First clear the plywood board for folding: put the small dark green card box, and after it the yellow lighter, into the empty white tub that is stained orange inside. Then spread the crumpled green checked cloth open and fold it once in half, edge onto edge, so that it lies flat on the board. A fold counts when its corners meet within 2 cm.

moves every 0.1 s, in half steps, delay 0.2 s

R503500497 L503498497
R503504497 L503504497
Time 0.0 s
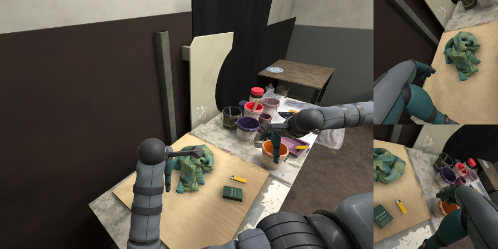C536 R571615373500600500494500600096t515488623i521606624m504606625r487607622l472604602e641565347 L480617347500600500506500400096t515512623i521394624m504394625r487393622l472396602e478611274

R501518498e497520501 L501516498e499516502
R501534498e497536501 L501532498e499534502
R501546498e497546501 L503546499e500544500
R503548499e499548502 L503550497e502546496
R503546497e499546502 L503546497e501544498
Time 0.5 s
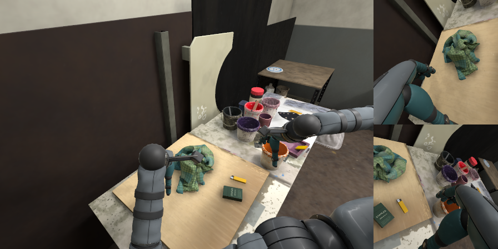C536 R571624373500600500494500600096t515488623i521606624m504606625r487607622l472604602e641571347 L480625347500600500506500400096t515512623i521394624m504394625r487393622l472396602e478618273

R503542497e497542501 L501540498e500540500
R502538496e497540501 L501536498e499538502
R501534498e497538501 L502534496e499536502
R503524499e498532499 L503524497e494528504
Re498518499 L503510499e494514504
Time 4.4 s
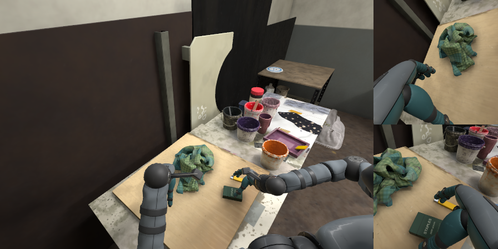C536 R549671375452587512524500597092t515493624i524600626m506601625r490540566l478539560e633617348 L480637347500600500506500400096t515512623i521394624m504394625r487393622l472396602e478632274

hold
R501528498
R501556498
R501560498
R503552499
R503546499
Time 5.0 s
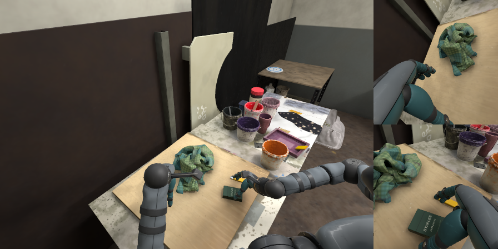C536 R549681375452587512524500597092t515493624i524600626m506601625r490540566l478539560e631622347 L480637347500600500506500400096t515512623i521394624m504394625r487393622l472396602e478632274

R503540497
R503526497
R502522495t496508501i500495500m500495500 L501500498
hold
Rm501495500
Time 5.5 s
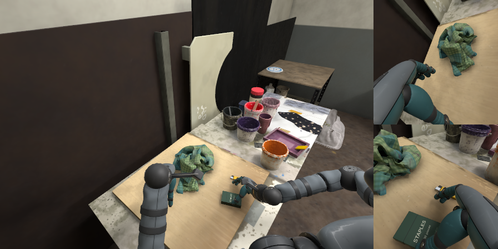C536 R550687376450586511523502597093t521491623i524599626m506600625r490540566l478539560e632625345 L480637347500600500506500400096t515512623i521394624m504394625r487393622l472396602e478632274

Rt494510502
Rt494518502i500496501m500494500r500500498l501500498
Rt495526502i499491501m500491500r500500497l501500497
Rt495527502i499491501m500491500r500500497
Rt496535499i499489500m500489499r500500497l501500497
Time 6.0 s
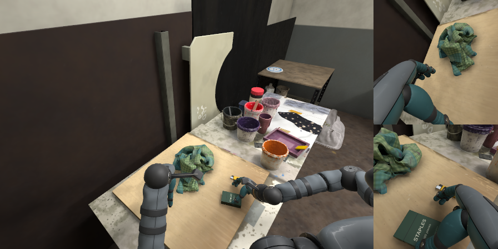C536 R549687375450586509522503597083t521494624i524593626m506592625r490540565l479539559e632625345 L480637347500600500506500400096t515512623i521394624m504394625r487393622l472396602e478632274

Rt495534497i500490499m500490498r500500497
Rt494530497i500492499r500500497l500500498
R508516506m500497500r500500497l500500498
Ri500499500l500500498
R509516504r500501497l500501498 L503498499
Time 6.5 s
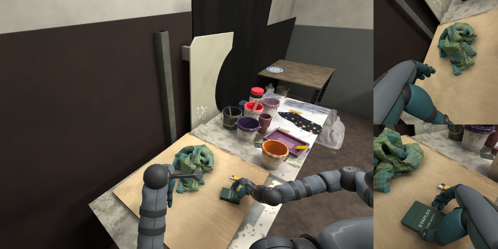C536 R548687374449586510522502597044t525519624i523579626m506578623r490540560l479539555e631626345 L480637347500600500506500400096t515512623i521394624m504394625r487393622l472396602e478631274

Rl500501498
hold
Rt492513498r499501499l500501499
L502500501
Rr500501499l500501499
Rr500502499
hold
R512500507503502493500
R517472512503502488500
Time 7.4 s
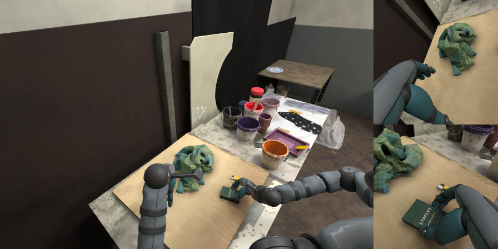C536 R548687374450586510523502597044t526520624i523580626m506578624r490542556l478541551e631626345 L480637347500600500506500400096t515512623i521394624m504394625r487393622l472396602e478631274

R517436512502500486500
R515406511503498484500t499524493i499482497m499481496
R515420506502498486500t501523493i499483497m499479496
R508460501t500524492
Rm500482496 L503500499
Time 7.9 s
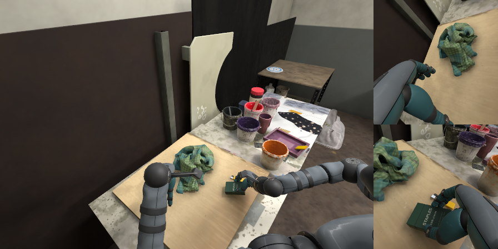C536 R552673378460591512522497597040t518523624i523575625m506581625r490543556l478542551e632614349 L480637347500600500506500400096t515512623i521394624m504394625r487393622l472396602e478632274

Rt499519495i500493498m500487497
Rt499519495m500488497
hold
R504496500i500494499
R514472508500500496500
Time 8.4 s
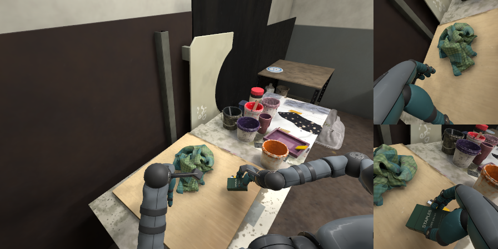C536 R553670378461591512522497597039t516520625i523572625m506578625r490543556l478542551e632613349 L480637347500600500506500400096t515512623i521394624m504394625r487393622l472396602e478632274

R526444520500500489500
R535422529500498485500 L502498496
R544412535499498482500
R553416543500498480500
R563430550500498480500
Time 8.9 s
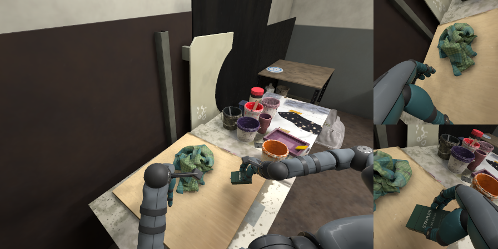C536 R559657383469594511521495598039t516520625i523572625m506578625r490543556l478542551e636601350 L480637347500600500506500400096t515512623i521394624m504394625r487393622l472396602e478632274

R571450557501498478500
R579470565500498476500
R581486568500498476500t501521495i499494499m500487497
R583496569501498478500t501524494i499492499m500486497
R583500569501496478500t501527492i499491498m500485496
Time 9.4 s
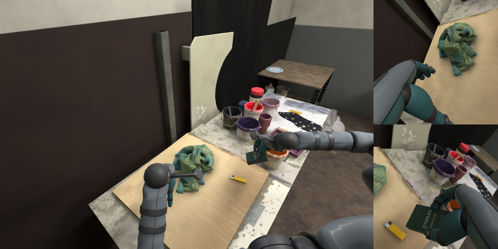C536 R578643400489599510518492598039t516520625i523572625m506578625r490543556l478542551e644592348 L480637347500600500506500400096t515512623i521394624m504394625r487393622l472396602e478632274

R583500569502496477500t501528492i499490498m499484496
R583500569502498477500
R580502566503498479500
R569516557502498481500
R553532543502498486500
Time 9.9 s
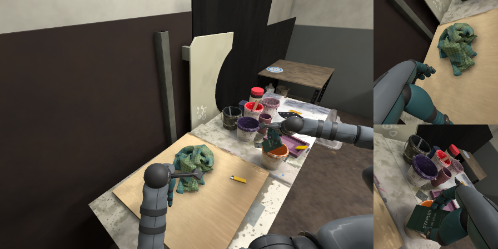C536 R601643420510599510513488598039t515520625i523571625m506577625r490543556l478542551e646592347 L480637347500600500506500400096t515512623i521394624m504394625r487393622l472396602e478632274

R530548522501500492500
R511562505
R501568498t502525493i499492498m500486496
R501566498t501520495i500495498m500488497
R502560496
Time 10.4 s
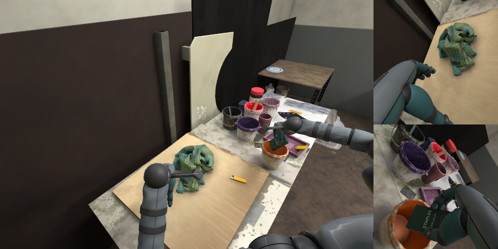C536 R611657428519598511511487598039t515520625i523571625m506577625r490543556l478542551e644600348 L480637347500600500506500400096t515512623i521394624m504394625r487393622l472396602e478632274

R502550496i500495499
R502528496
R502508496
hold
hold
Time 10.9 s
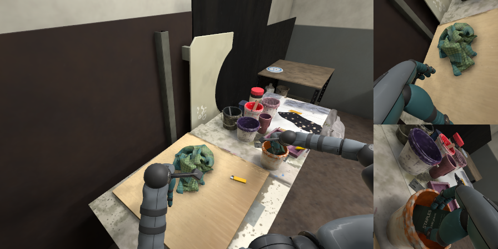C536 R610668428519598511511487598039t515520625i524571625m506578625r490543556l478542551e642605349 L480637347500600500506500400096t515512623i521394624m504394625r487393622l472396602e478632274

hold
hold
R503498499
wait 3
Rt501517496i499497499m500490498r500500501l500500501
Rt500505499i500504500m500498499r500498503l501498502
R503498497t500491500i500512501m500506500r500499505l501498505
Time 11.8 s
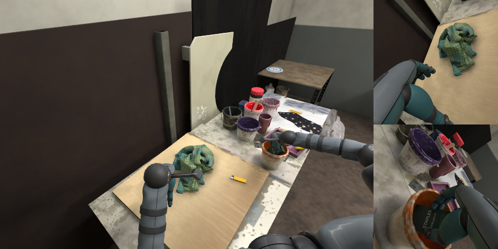C536 R611668428519598511512486598039t515520625i523572625m506578625r490543556l478542551e642605349 L480637347500600500506500400096t515512623i521394624m504394625r487393622l472396602e478632274

Rt500486500i500515501m500509500r500498505l501498507
Rt500485500i500511500m500509500r500499504l500499506
Rt500492500m500505500r500500502
Rm500501500r500500502
Rr500500502
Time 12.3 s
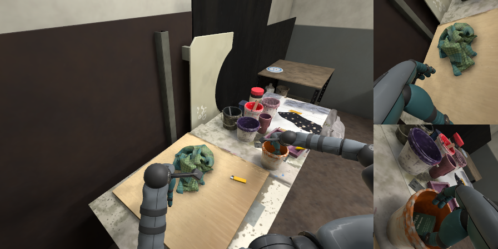C536 R611668428519598511511486598064t515507625i523586625m506587625r490540562l479539558e643605349 L480637347500600500506500400096t515512623i521394624m504394625r487393622l472396602e478632274

Rr500500502
Rr500500502
R502498496
Rt500500499
R501482498
R501452498
R494428493t500501500i500499500m500499500
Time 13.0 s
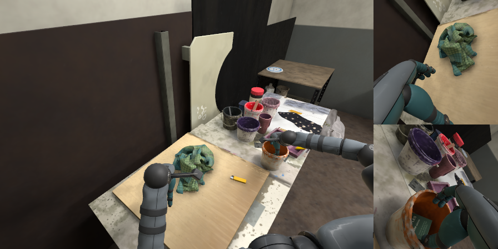C536 R611668428519598511511487598066t515506624i523587625m506587625r490541566l478539559e643604349 L480637347500600500506500400096t515512623i521394624m504394625r487393622l472396602e478632274

R478420481500502504500
R456442470498506510500t500503501
R435480458498512514500t500510500i500496500m500496499
R421508450496514518500t500503500i500497500m500498500 L503500499
R419522447496514518500t500504500i500495500m500495500
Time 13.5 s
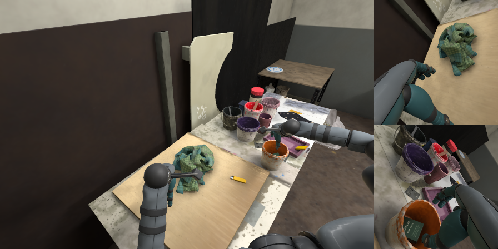C536 R603651424514598510516488598063t515508624i523586625m506586625r490541566l478539559e642596349 L480637347500600500506500400096t515512623i521394624m504394625r487393622l472396602e478632274

R422530448497512516500t500499500i500499500m500498500
R423536451497512516500t500508500i500496500m500496500r500500499
R425542452497510516500t500501500i500498500m500498500r500500501
R429548453498510514500t500506500i500496500m500496500r500499500
R431550454499510513500t500498500i500499500m500499500r500500501
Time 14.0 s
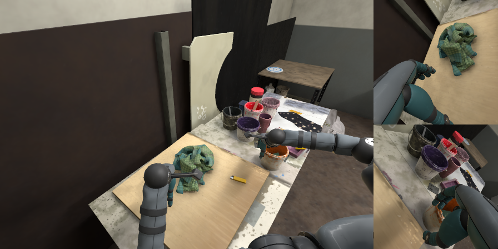C536 R580659410499600507529494595050t515516624i523580625m506581625r490541565l478539559e632601350 L480637347500600500506500400096t515512623i521394624m504394625r487393622l472396602e478632274

R431552454497510512500
R439546460498508510500e449542491
R455536469499506508500e468546488
R474522480499504506500e480534491
R491508492
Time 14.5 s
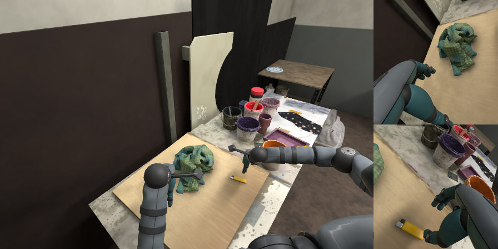C536 R561673398489599505537499593049t515515624i523579625m506579625r490540566l478539559e619612348 L480637347500600500506500400096t515512623i521394624m504394625r487393622l472396602e478632274

hold
hold
hold
R503522497e496524494
R503546497e494540489
R502552496e490538487
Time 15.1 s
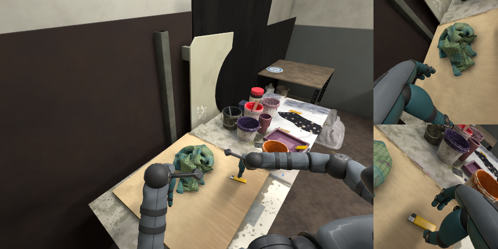C536 R559676397487599505539500592049t515515624i523579625m506579625r490540566l478539559e618615347 L480637347500600500506500400096t515512623i521394624m504394625r487393622l472396602e478632274

R501544498e485528489
R501540498e485526489
R503534497e489520491
R503518497
hold
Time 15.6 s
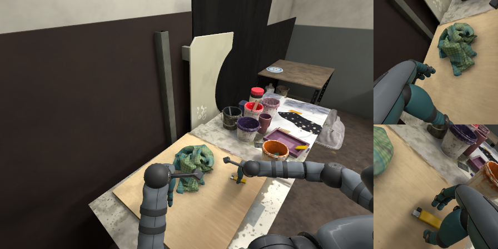C536 R559688397487599505539500592049t515515624i523579625m506579625r490540566l478539559e616623345 L480637347500600500506500400096t515512623i521394624m504394625r487393622l472396602e478632274

R501500498
Rt500503500i500498500m500498500
Rt500505500i500495500m500496500
hold
R502500496t500501500i500499500m500499500
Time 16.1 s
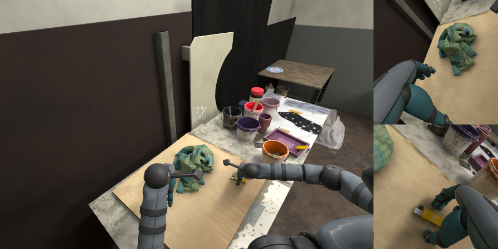C536 R559689397487599505539500592047t515516624i523578625m506579625r490540566l478539559e616623344 L480637347500600500506500400096t515512623i521394624m504394625r487393622l472396602e478632274

Rt500507499i500497500m500497500r500500498l500500499
Rt500513498i500494499m500494499r500500497l501501498
Rl501501497
Rt501512498i499493499m500492499r500500497
Rt501510498i499494499m500493499r500500497l500500498
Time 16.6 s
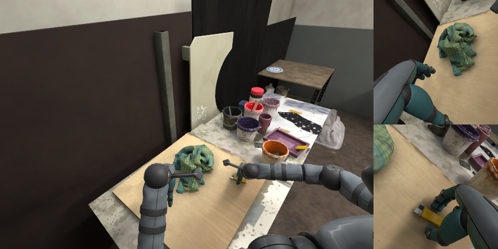C536 R559690397487599505539500592029t515527623i523571625m506572624r490540564l479539558e616623344 L480637347500600500506500400096t515512623i521394624m504394625r487393622l472396602e478632274

Rt501509498i500494499m500494499r500500497l500500498
Rt501509498i500493499m500494499r500500497l500500498
Rt501510497i500493499r500500497l500501498
Rt501511497i499493499m499494499l500501498
Rt501512497i499492499r500501497l500501498
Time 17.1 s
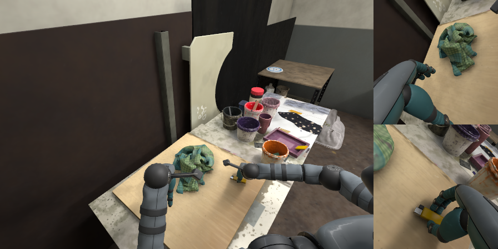C536 R559690397487599505539500592019t516533623i524566625m507567624r490540560l479540554e616623344 L480637347500600500506500400096t515512623i521394624m504394625r487393622l472396602e478632274

Rm499494498l500501498
Rt501513496i499492498m500493498
R503494499i499491498r499501499
R506468501501498498500
R512436503500496496500
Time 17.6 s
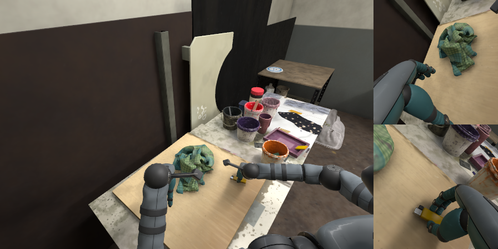C536 R559689397487599505539500592018t516533623i523566625m506566625r490541557l478541551e616623344 L480637347500600500506500400096t515512623i521394624m504394625r487393622l472396602e478632274

R515412506498494495500
R515406506496494494500
R512438503498496495500
hold
hold
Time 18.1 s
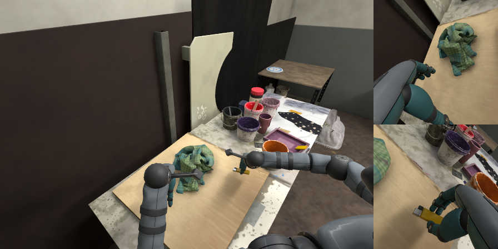C536 R562670398492600504534499594018t516532623i523565626m506566625r490542556l478542551e620612348 L480637347500600500506500400096t515512623i521394624m504394625r487393622l472396602e478632274

hold
hold
hold
R522474510500496496500
R546450525497494492500
R564436534496492489500
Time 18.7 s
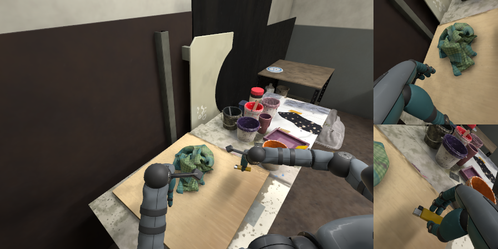C536 R564668399493600503533499594018t516532623i523565626m506566625r490542556l478542551e622611349 L480637347500600500506500400096t515512623i521394624m504394625r487393622l472396602e478632274

R572436540497490488500
R581446544497488488500
R589464550497488488500
R593480552497490488500
R595492553497490488500
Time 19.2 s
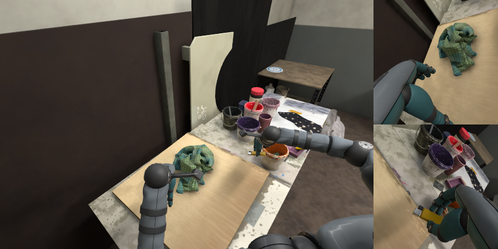C536 R584654412504600500524499597018t516532623i523565626m506566625r490542556l478542551e633601350 L480637347500600500506500400096t515512623i521394624m504394625r487393622l472396602e478632274

R595498553499490488500
R594502550499490488500
R578518541498492490500
R555536529499494493500
R529552513
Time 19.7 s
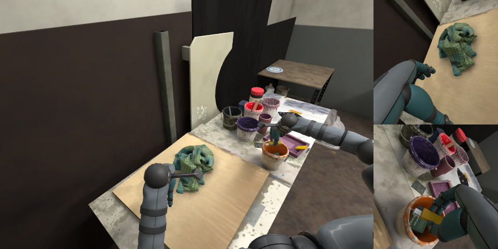C536 R609654426515599497515501599018t516532623i523565626m506566625r490542556l478542551e640601349 L480637347500600500506500400096t515512623i521394624m504394625r487393622l472396602e478632274

R510562502
R502562496
R502552496
R502530496
hold
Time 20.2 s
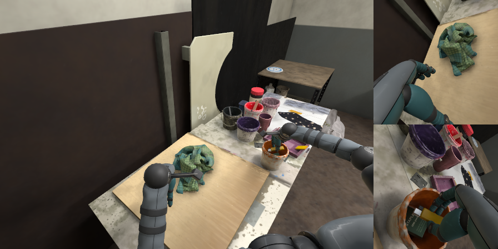C536 R612670428517599497514500599018t516532623i523565626m506566625r490542556l478542551e638609349 L480637347500600500506500400096t515512623i521394624m504394625r487393622l472396602e478632274

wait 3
Lr500502500
Li501500500m501500500r500520501l501508504
Li502500500r501551487l503537506
Li502500500m502500500r502562458l507561486
Lr502542447l506553460
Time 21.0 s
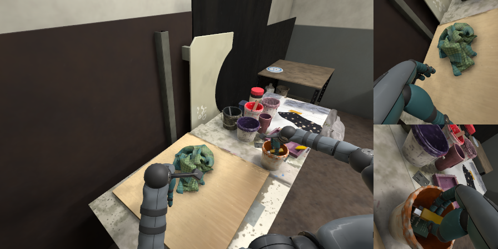C536 R612671428517599497514500599018t516532623i523565626m506566625r490542556l478542551e638610349 L480637347500600500506500400096t515512623i522395624m505394625r488418621l473409608e478632274

Lr502515462l505527456
Ll501504474
Ll500500491
Rt500510497i499494498m500495499r500501500 L503500499500498500500t500498501i501506501m500503500r500500497l500499494
Rt500504499i500498499m500498499 L505508509502490501500t500492501i501511501m500508500l500500496
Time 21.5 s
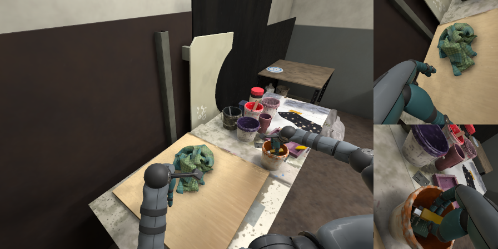C536 R612671428517599497514500599018t516532623i523565626m506566625r490542556l478542551e638610349 L480637347500600500506500400096t515512623i523394624m506394625r490460569l479461564e478632274

Rt500499500i500501500m500501500r500499500 L506516520504480502500t500489501i500514501m500512500
Rt500499500i500501500m500501500r500499500 L508526532505470502500t500488501i500512500m500512500r500500499
Rt500498500i500502500m500502500 L511532540505462504500t500488500i500511500m500512500
Rt500498500i500503500m500503500 L510534542505460504500t500488500i500511500m500512500
R502492496t500494500i500505500m500505500r500500501l500499501 L510534542505460502500t500488500i500512500m500512500
